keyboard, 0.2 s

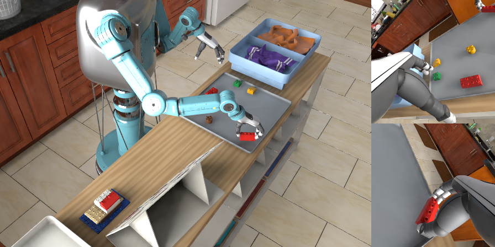R 291 1090 1035, 1 100 0, 100 -1 -2, 59, tips 15 11 124, 21 85 126, 5 85 125. L 135 966 1403, 0 100 0, -98 0 20, 96, tips 15 12 123, 21 -106 124, 4 -106 125. Base. Camera 1915, 2 71 71, 100 -3 0

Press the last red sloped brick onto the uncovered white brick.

R> a35 r19 s12 x15
